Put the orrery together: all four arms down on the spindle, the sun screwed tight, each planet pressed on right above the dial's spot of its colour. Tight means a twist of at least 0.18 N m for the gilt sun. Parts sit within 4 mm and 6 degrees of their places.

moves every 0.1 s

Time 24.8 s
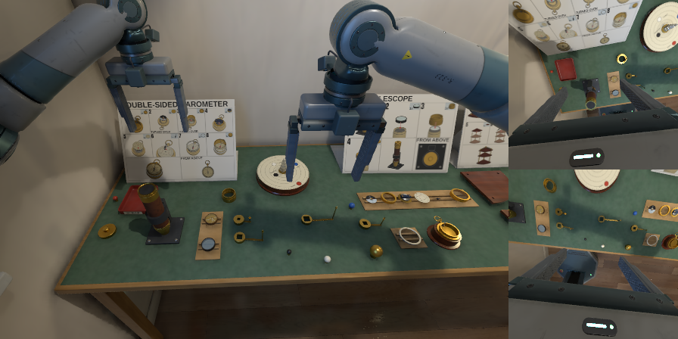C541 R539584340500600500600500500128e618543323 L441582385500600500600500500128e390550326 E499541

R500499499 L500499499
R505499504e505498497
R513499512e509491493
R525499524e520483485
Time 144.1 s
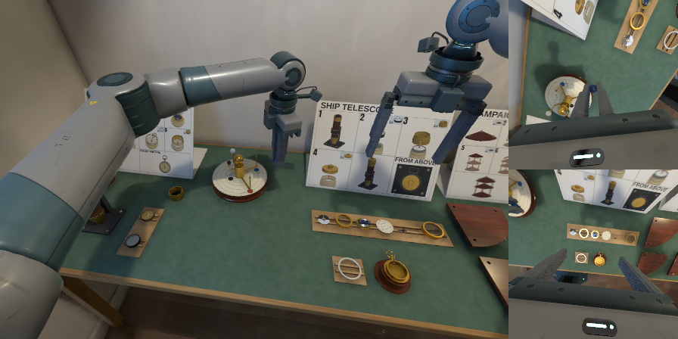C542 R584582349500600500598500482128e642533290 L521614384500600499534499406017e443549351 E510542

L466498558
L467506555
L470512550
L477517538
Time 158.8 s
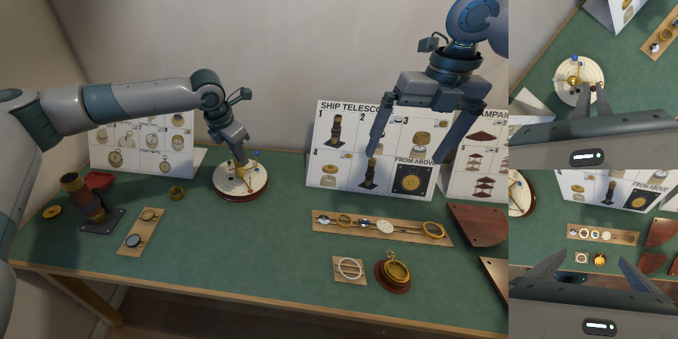C542 R584581349500600500598500482128e642534290 L496617388526594521561500421014e399553341 E510542

L523516487500509499500
L511517493
L503517497
L500515499
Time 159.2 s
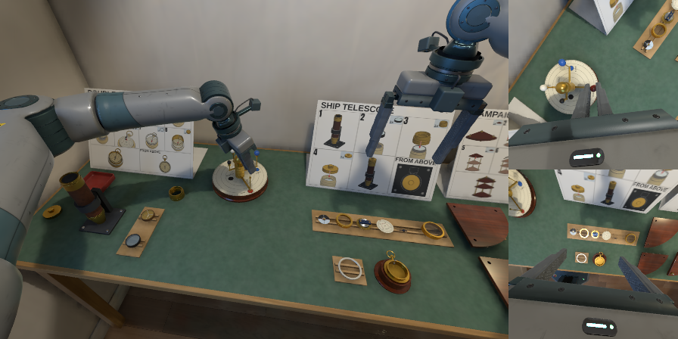C542 R584581349500600500598500482128e642533290 L501623386528594519557500418014e402557342 E510542

L500510500
hold
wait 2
L499499498
hold
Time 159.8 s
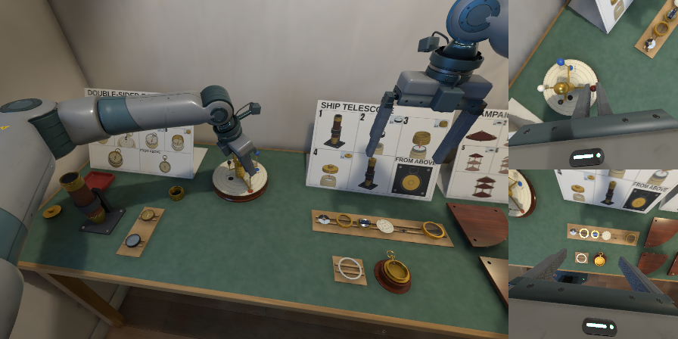C542 R584581349500600500598500482128e642533290 L501625386528594519557500418014e402558342 E510542

L499502498
L498508498
L498513498
L499514499
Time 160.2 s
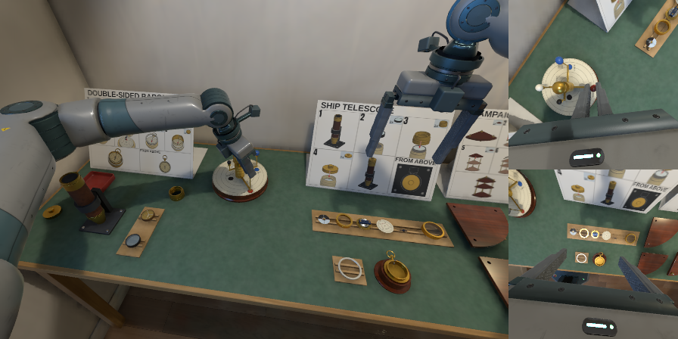C542 R584581349500600500598500482128e642533290 L500627386528594519557500418014e402560342 E510542

L499511499
hold
L499505498
L499503498
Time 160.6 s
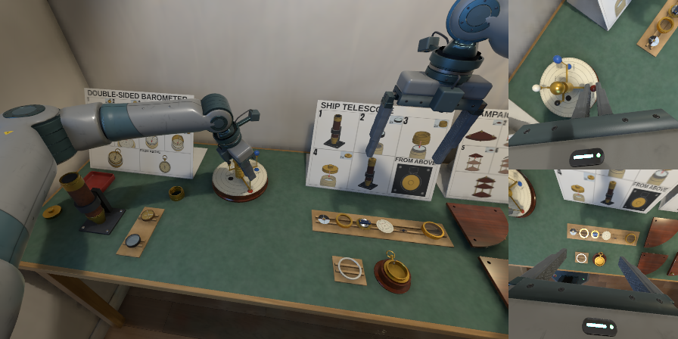C542 R584581349500600500598500482128e642534290 L500630386529594520557500418014e402561342 E510542

hold
hold
L499501498
L499499498
hold
hold
L499498498
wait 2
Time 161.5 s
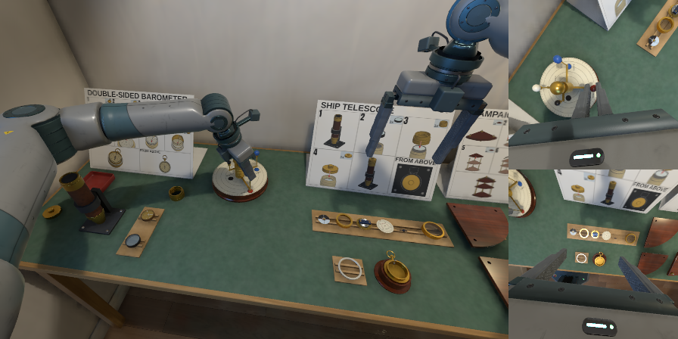C542 R584581349500600500598500482128e642533290 L500629386528594520557500418014e402561342 E510542

L499500498
L499501498500500500514
L499501498500500500513
hold
hold
